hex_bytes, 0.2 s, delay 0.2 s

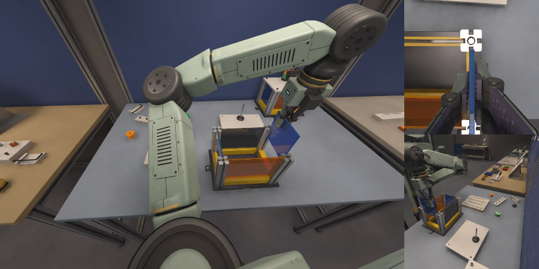R 259 282 341, 0 99 16, 100 -1 6, 4. Base. Camera 501, 0 70 71, 100 0 0

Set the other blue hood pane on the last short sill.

7CB8059527E57FF801FFF800800800
